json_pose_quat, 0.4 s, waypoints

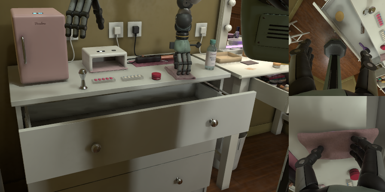R 391 -546 216, -1 0 -100, -57 82 0, 72, tips 0 -46 145, 23 44 147, 0 44 147, -23 44 147. L 561 -3 473, 0 0 -100, 0 -100 0, 126, tips 0 76 145, 23 -74 147, 0 -74 147, -23 -74 147. Camera 116 753 624, 30 -87 -39, -94 -34 4
{"right": {"position": [0.391, -0.546, 0.216], "rotation": [0.005, 0.298, -0.955, 0.001], "gripper": 0.072, "thumb": [0.000, -0.046, 0.145], "index": [0.023, 0.044, 0.147], "middle": [0.000, 0.044, 0.147], "ring": [-0.023, 0.044, 0.147]}, "left": {"position": [0.561, -0.003, 0.473], "rotation": [0.001, -1.000, 0.000, 0.001], "gripper": 0.126, "thumb": [0.000, 0.076, 0.145], "index": [0.023, -0.074, 0.147], "middle": [0.000, -0.074, 0.147], "ring": [-0.023, -0.074, 0.147]}}

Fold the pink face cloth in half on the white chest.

{"right": {"position": [0.386, -0.536, 0.237], "rotation": [-0.005, 0.378, -0.925, 0.025], "gripper": 0.074, "index": [0.023, 0.045, 0.147], "middle": [0.000, 0.046, 0.147], "ring": [-0.023, 0.046, 0.147]}, "left": {"position": [0.561, -0.004, 0.473]}}
